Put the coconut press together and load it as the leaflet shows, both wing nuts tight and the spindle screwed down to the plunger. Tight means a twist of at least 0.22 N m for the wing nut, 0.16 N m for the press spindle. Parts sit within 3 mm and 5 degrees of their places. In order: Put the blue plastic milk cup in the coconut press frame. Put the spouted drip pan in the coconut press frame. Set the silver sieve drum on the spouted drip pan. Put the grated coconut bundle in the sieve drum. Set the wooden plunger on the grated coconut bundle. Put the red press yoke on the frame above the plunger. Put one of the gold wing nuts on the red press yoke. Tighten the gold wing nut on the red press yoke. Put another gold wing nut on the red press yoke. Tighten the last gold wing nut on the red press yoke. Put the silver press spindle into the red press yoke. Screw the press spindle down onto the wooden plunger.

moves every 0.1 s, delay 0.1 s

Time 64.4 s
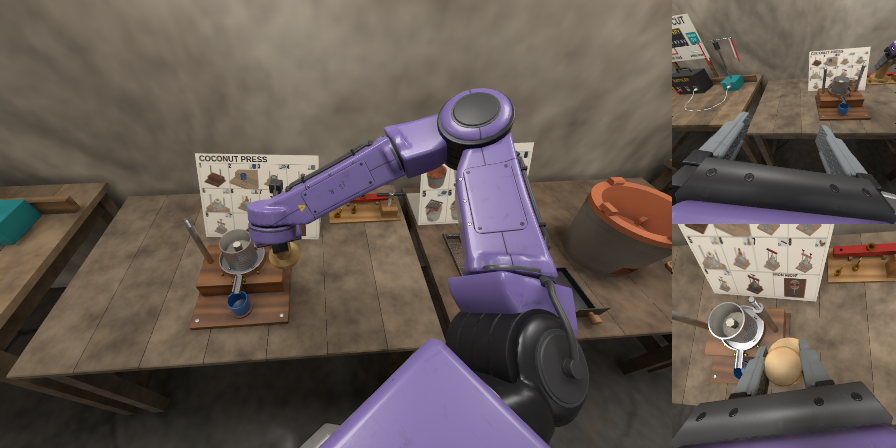C548 R463629358486584552596500526041e549549341 L369595227482532593595529509094e411518226 E462547

R434493522500493501500
R436495532500492501500
R438496541501492501500
R442499544501493502500
R454505538501495502500
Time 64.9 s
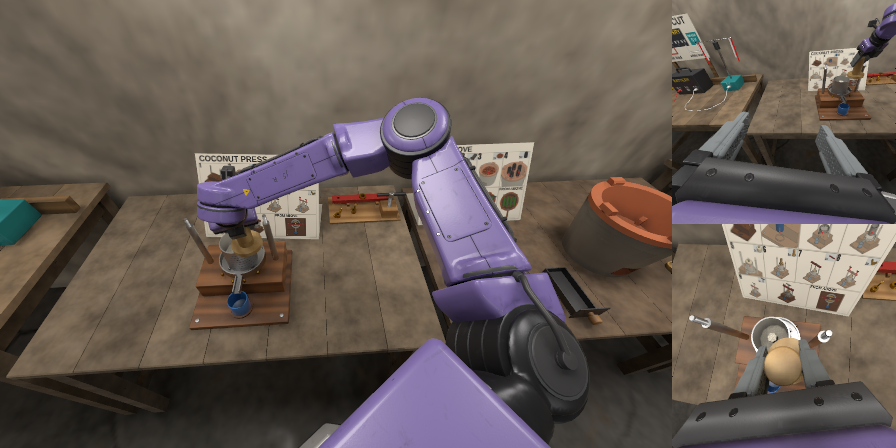C548 R438627368481585550593500536041e529551340 L369595227482532593595529509094e411518226 E462547

R467511528501496502500
R481515517
R491514509
R497510504
R500505502
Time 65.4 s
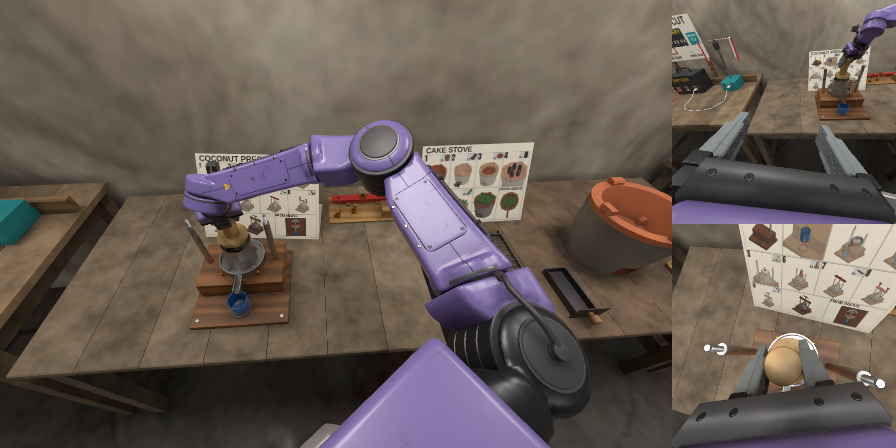C548 R427631377477584549592502540041e519559339 L369595227482532593595529508094e411518226 E462547

hold
hold
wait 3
R500505499499500499500
R500511499498500498500
R500518499
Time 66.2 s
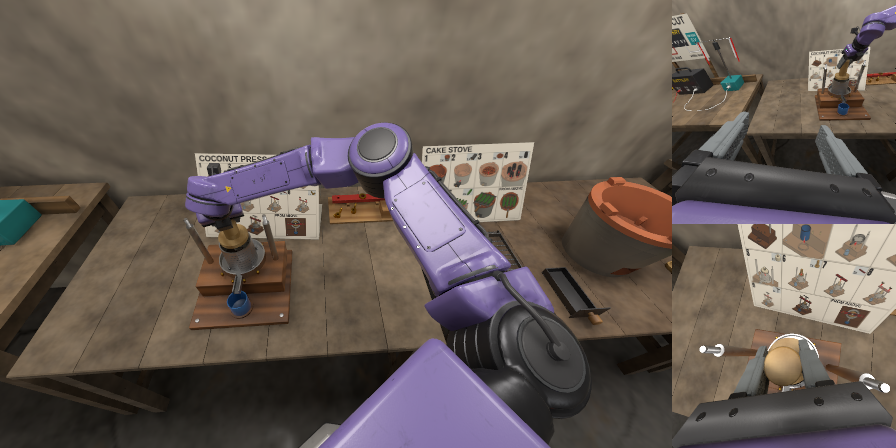C548 R427633377477584549592502540041e518560339 L369595227482532593595529508094e411518226 E462547

R501521499
R501524499
R501523500
R501521500
R500516500
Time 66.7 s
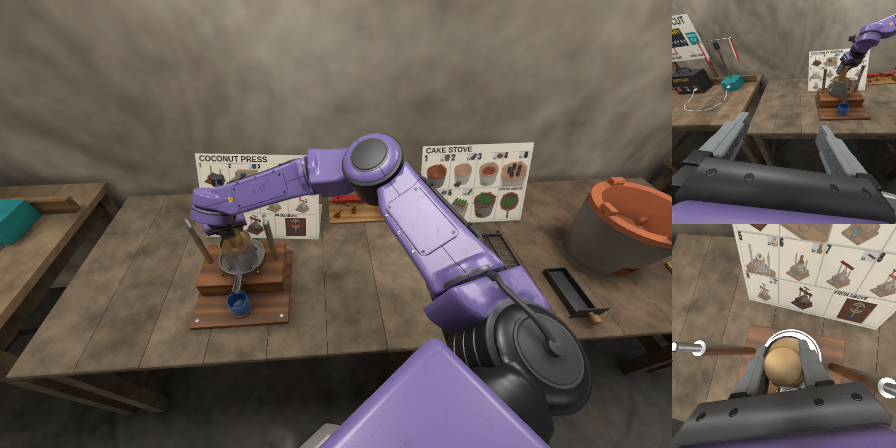C548 R427641377479585548592501540041e516564339 L369595227482532593595529508094e411518226 E462547

R500511500
R500507499
hold
hold
hold
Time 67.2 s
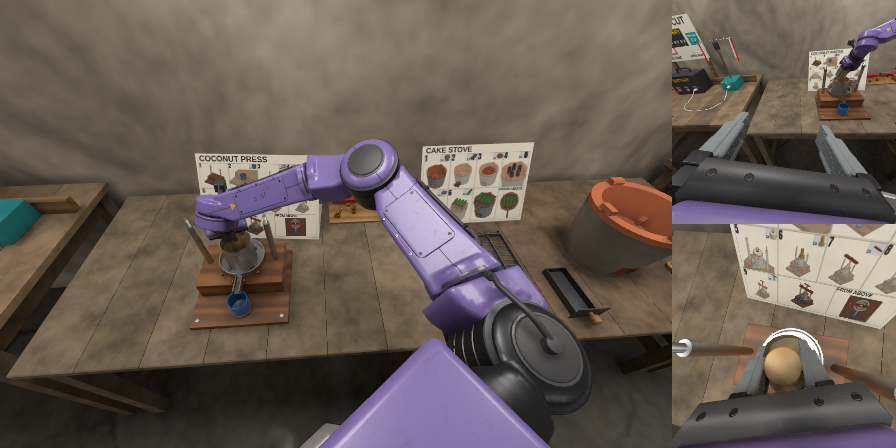C548 R427645377478585548592501540041e515566339 L369595227482532593595529508094e411518226 E462547

hold
R500502500500500500519
hold
hold
hold
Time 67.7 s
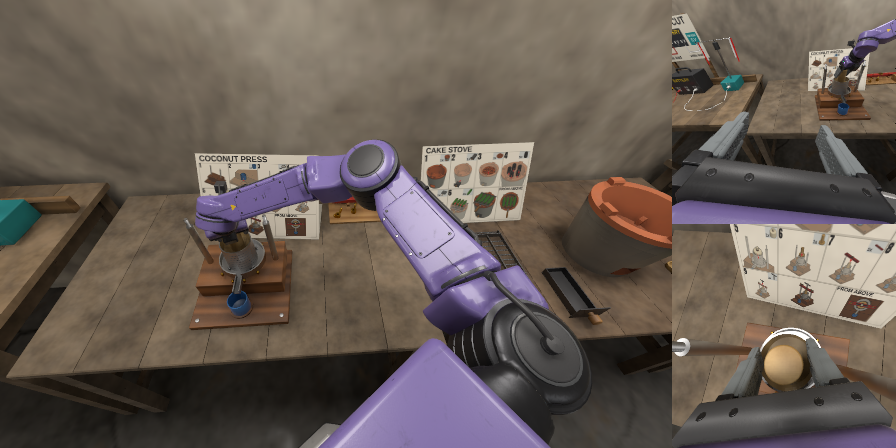C548 R427645377478585548592501540060e516567339 L369595227482532593595529508094e411518226 E462547

R501498499
R502494497
R504487493
R507475487
R511464480499499499500
R519456474499497497500
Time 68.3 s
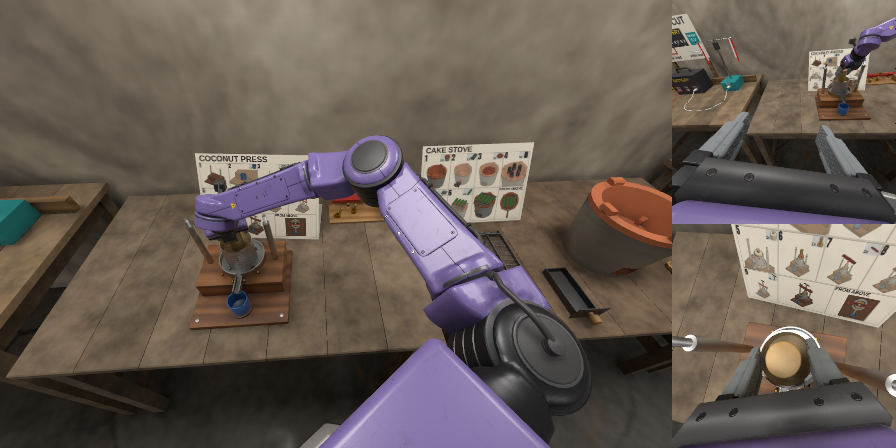C548 R428642375478585548592501540060e517564339 L369595227482532593595529508094e411518226 E462547

R527452469498494495500
R537451467497490493500
R544452466497487491500
R549454466496486490500
R551456468496485489500
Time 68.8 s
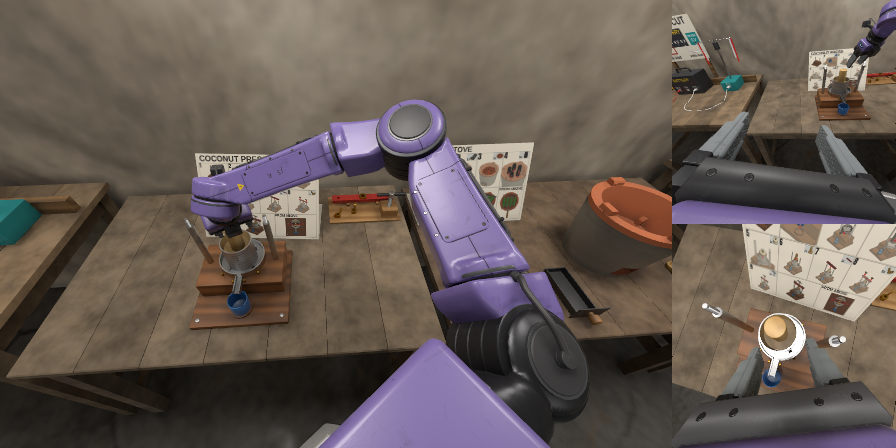C548 R438624364479587545588497548060e530551340 L369595227482532593595529508094e411518226 E462547

R553460475495485489500
R556465483495484489500
R559473495495484490500
R562480505495484491500
R564487516495484491500
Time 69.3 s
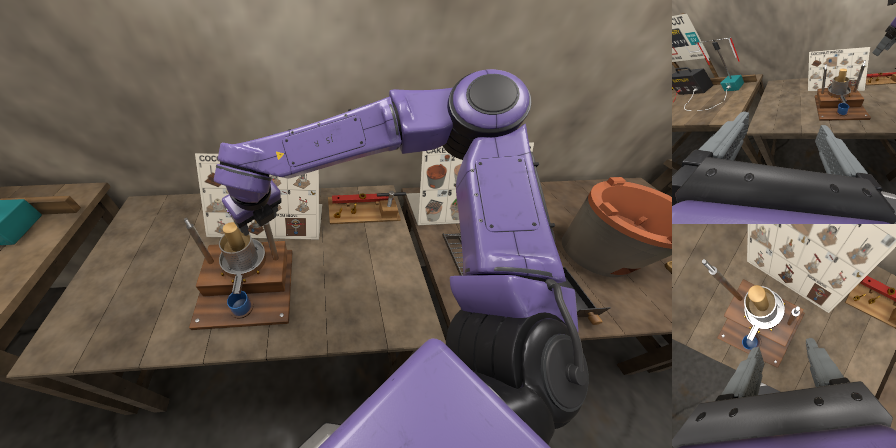C548 R459609355482592536575489565060e551542338 L369595227482532593595529508094e411518226 E462547

R566492524495483491500
R568496530494483491500
R569498533494483492500
R569499534494484492500
R569499534495484492500
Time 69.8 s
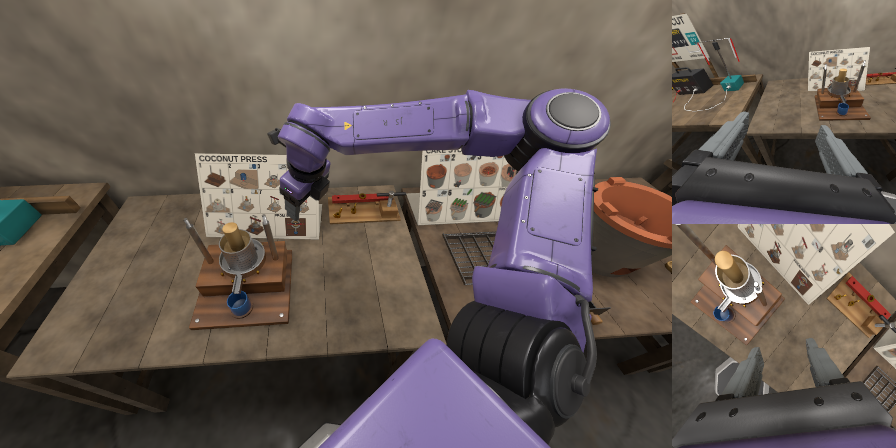C548 R484605363486595526557486581060e575547333 L369595227482532593595529508094e411518226 E462547

R569499534495483492500
R569498534495483492500
R569499535495483492500
R569500536494483492500e520527491
R568502537494483492500e515525493
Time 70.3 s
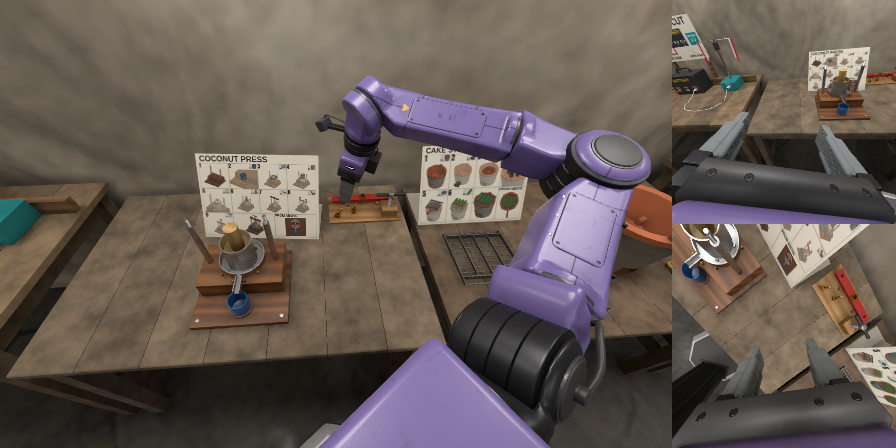C548 R511604376490598517536488592060e590558327 L369595227482532593595529508094e411518226 E462547

R568504539494483493500e510522496
R567506540494483493500
R565508541494483494500
R562510541494484494500
R558511540494485495500
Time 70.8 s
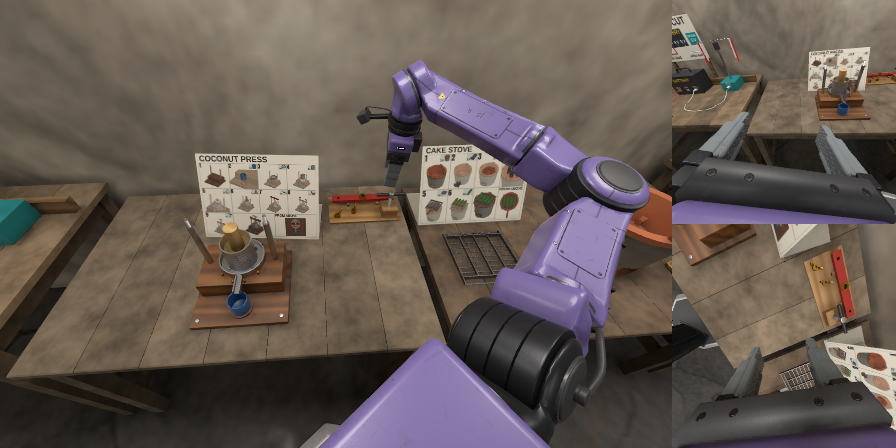C548 R537606391495600507513494599060e594566325 L369595227482532593595529508094e411518226 E462547

R548509534495487496500
R536507525497490497500
R521504515
hold
R504500503
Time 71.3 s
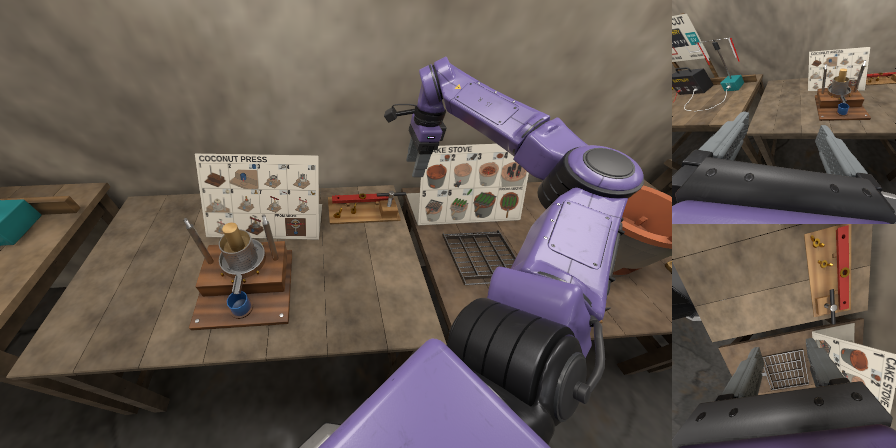C548 R555609403499600500496500600060e591562327 L369595227482532593595529508094e411518226 E462547

R502500501500500499500
hold
hold
R500500500
B502500497
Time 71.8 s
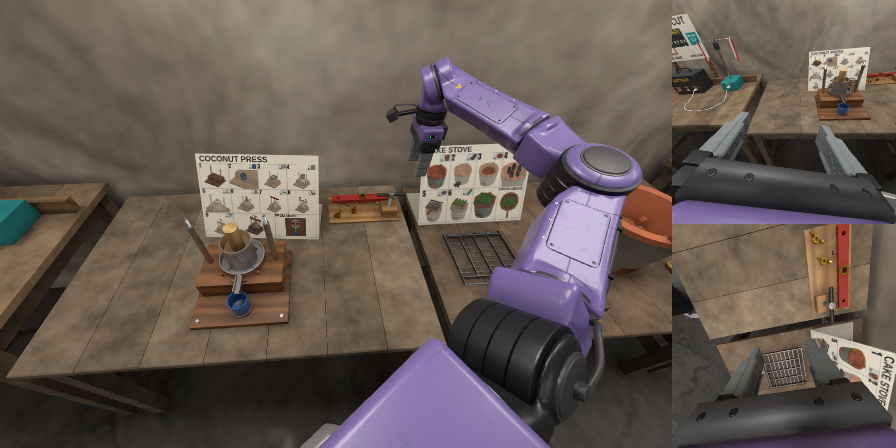C548 R556609404500600500495500600060e591562328 L369595227482532593595529508094e411518226 E462547

B510500487
B520500472
R500501502 L499501504 B531499457
L498501506 B541498444
R501502503 B549497433
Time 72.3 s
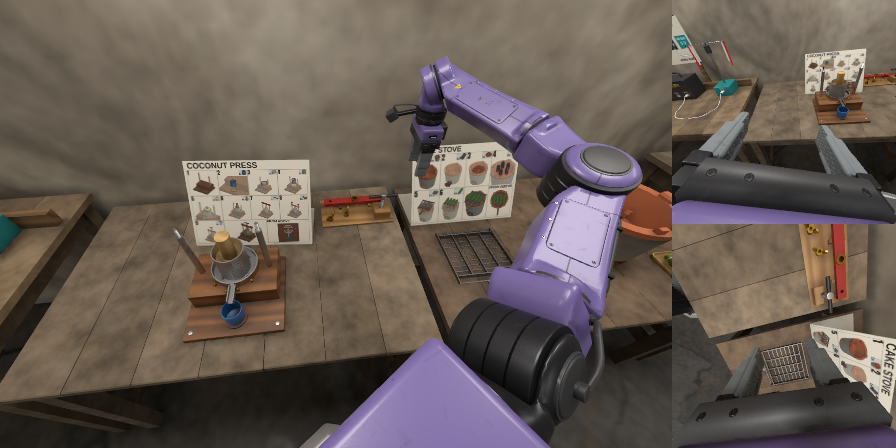C547 R556609404500600500495500600060e590562329 L369595227482531593595529509094e411519227 E462547

B554496427
R502501501 L500500502 B557496423
B558496423
L501500501 B556496425
B552496429
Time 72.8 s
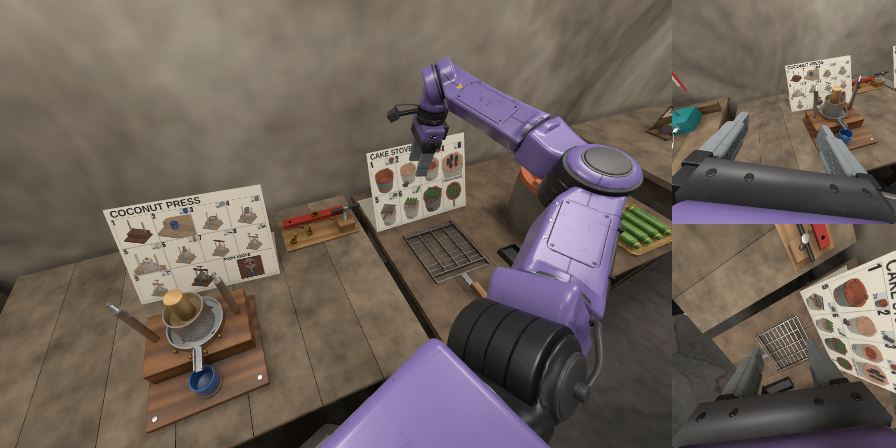C548 R557609404500600500496500600060e591562328 L369595228482532593595529508094e411519227 E462547

B547497438
B539498450
R500499498 L501499497 B529499463
B518499475
R499497497 L501499495 B508499490
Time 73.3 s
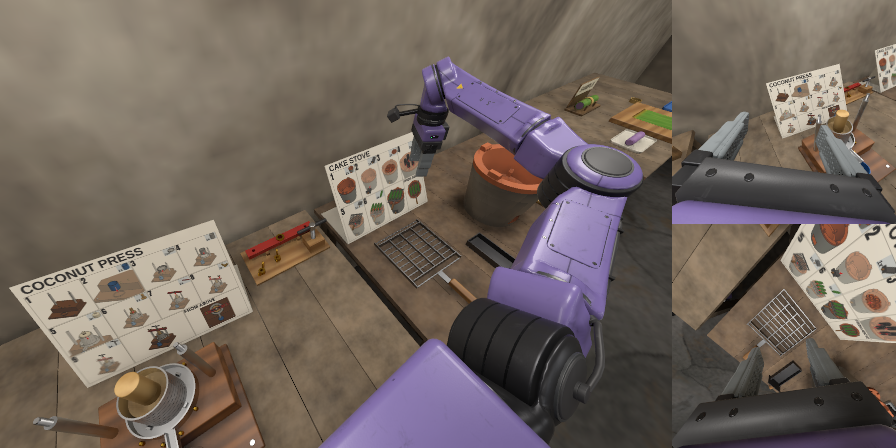C548 R557610404500600500496500600060e591562327 L369595228482532593595529508094e412519225 E462547

R499498498 B502499506
R499498498 L501499496 B499499523
L500500497 B499499537
R497500501 B500499550
R497500501 B500499561
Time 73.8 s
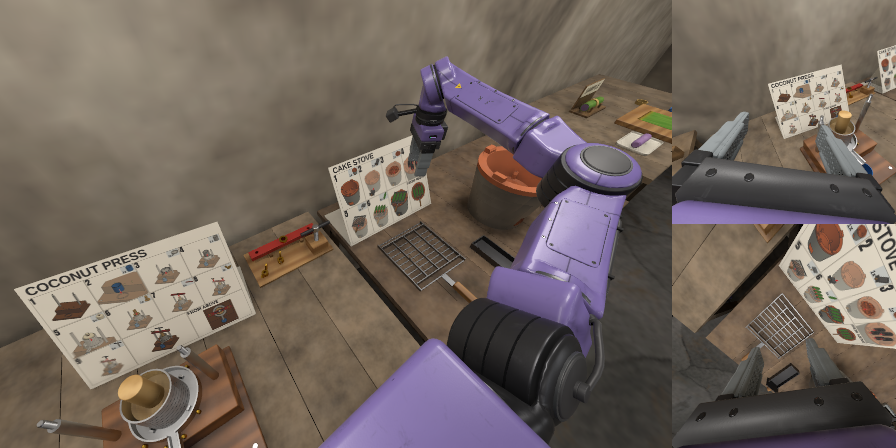C548 R556609404500600500495500600060e590562328 L369595227482532593595529508094e410519226 E462547

L499500499 B500499571
R498499499 B500499576
L500500497 B500499578
B500499578
B500499575
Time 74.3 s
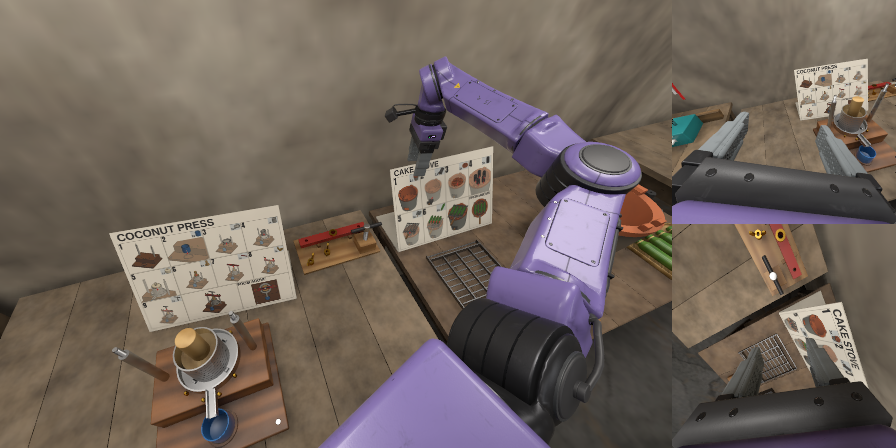C548 R555609404500600500496500600060e590562328 L369595227482532593595529508094e411518226 E462547

B501499569
B501499559
R501500500 B501499548
R502500500 L501499501 B500499535
L501499501 B500499520
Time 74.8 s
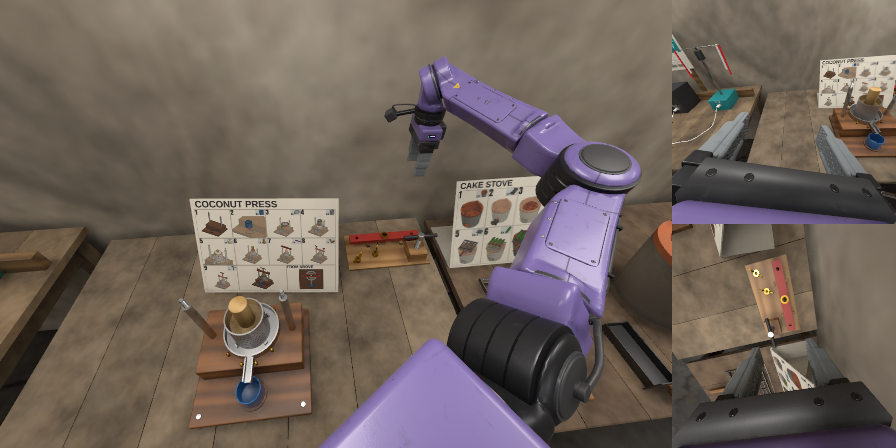C548 R555609404500600500496500600060e591562328 L369596227482532593595529508094e411518225 E462547

R503500500 L501499502
R503500500
hold
hold
hold
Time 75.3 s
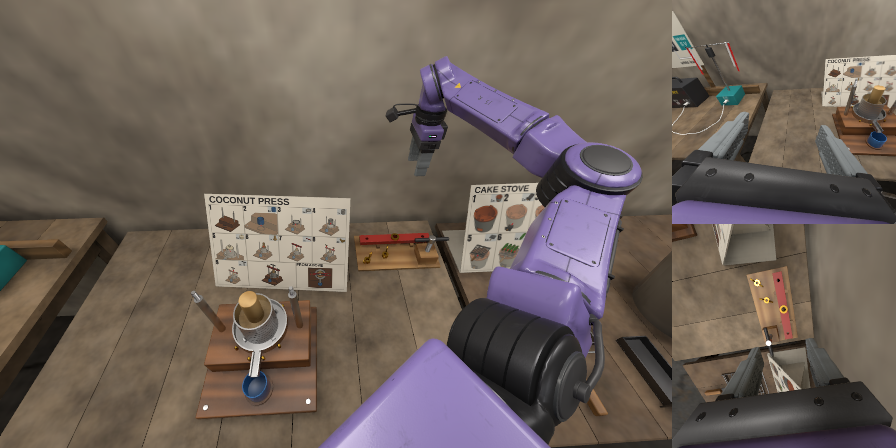C548 R556609404500600500496500600060e590562328 L369595227482532593595529508094e411518226 E462547

hold
hold
hold
R500507500 B500500500
R500515500
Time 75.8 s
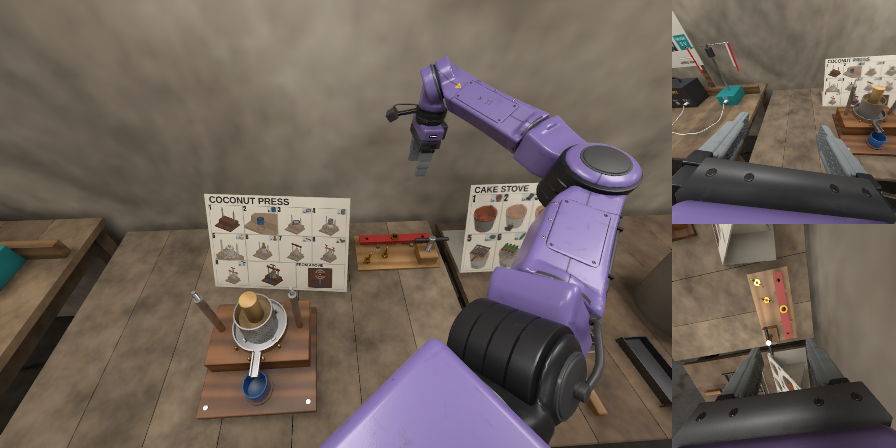C548 R556609404500600500496500600060e591562328 L369595227482532593595529508094e411518226 E462547

R500532499
R501546499500500500496
R501559499
R501566499
R501570499
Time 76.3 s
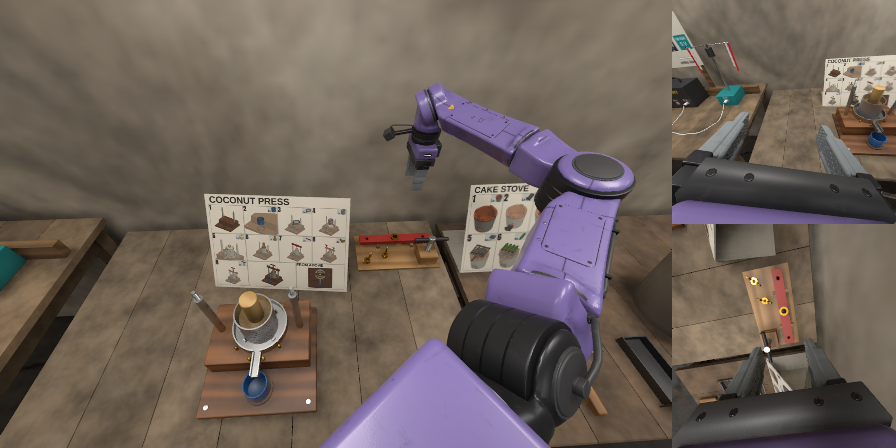C548 R556624404501600500495500600056e591565328 L369595227482532593595529508094e411518226 E462547

R501572499
R501572499
R501571499
R501568499
R501563499
